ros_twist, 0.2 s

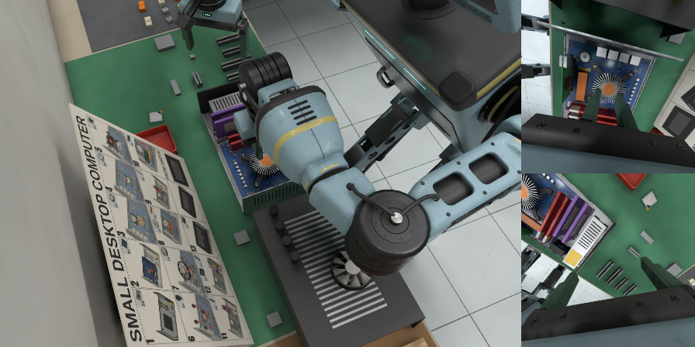R 401 -278 957, 0 0 -100, 70 -71 0, 110. L 416 -43 883, 0 0 -100, 99 -14 0, 26. Base. Camera 668 400 1641, -24 -45 -86, -87 50 -2

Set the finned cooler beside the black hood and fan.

right_twist: {linear: {x: 0.000, y: 0.000, z: 0.000}, angular: {x: 0.00, y: 0.00, z: 0.00}}
right_gripper: {position: 0.110}
left_twist: {linear: {x: 0.004, y: 0.000, z: -0.035}, angular: {x: 0.00, y: 0.00, z: 0.00}}
left_gripper: {position: 0.066}
cmd_vel: {linear: {x: 0.000, y: 0.000}, angular: {z: 0.00}}
